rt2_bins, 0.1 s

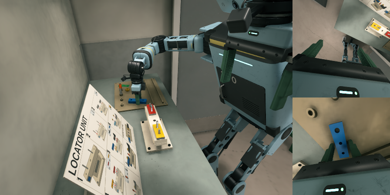R 477 -331 875, 0 -1 -100, -49 -87 1, 46. L 432 292 1239, 0 0 -100, 0 -100 0, 110. Base. Camera 721 501 1407, -28 -81 -51, -93 36 -5

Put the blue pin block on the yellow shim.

0 128 128 128 128 128 128 231 128 128 128 128 128 128 0 128 128 128
